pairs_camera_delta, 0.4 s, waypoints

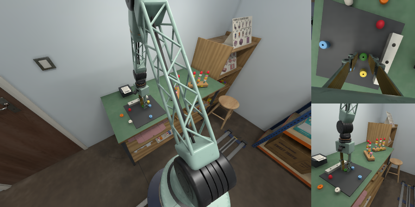R -121 12 1029, 0 69 72, -65 -55 53, 46. Camera 785, 0 -69 -72

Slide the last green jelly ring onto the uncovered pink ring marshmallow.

position x=-1 y=+1 z=+1 rotation rx=+0.1 ry=+0.0 rz=+0.0 grip=-20
